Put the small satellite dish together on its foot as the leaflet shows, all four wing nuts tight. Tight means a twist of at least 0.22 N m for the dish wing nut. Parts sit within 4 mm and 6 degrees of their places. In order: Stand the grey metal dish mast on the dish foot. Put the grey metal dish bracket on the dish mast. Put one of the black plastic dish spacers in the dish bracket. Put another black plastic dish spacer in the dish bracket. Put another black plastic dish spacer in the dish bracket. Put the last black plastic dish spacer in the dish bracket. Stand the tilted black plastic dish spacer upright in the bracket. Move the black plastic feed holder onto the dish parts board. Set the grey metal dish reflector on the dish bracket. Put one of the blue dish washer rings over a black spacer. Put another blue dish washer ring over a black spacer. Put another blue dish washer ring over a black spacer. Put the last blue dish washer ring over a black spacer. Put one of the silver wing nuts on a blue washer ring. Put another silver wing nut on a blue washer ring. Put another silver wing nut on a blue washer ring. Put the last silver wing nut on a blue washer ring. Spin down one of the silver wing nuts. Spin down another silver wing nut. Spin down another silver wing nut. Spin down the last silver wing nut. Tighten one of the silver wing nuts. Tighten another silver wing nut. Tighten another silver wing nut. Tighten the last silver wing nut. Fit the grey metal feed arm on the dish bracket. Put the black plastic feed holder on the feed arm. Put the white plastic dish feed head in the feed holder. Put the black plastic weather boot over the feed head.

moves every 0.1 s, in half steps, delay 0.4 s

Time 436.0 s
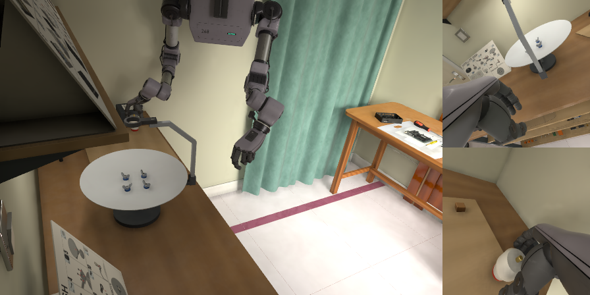C530 R404695643500600500416500554078t515501624i525593626m505593626r489540566l473537559e442628707 L533663504500600500575500567023t515472624i522434625m505435625r489460566l473462560e549620598

Rt500505500i500497500m500495500
hold
Rt500505500m500495500
Rt500505500i500498500m500495500
Ri500498500m500495500
Rt500504500i500498500m500495500
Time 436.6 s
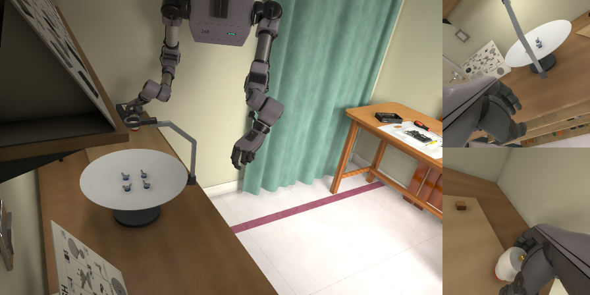C530 R404696643500600500416500554075t515502624i525593626m505592626r489540566l473537559e442628706 L533663504500600500575500567023t515472624i522434625m505435625r489460566l473462560e549620598

Rt500504500i500497500m500495500
Rt500504500m500495500
Rt500504500i500498500m500495500
Rt500504500i500497500m500494500
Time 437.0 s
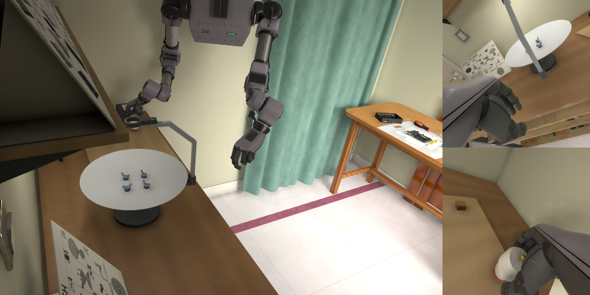C530 R404696643500600500416500554064t515508624i524589626m505585626r489540566l473537559e442628706 L533663504500600500575500567023t515472624i522434625m505435625r489460566l473462560e549620598

Rt500504500m500494500
Rt500499500i500497500m500499500
Ri500497499
Ri500496499
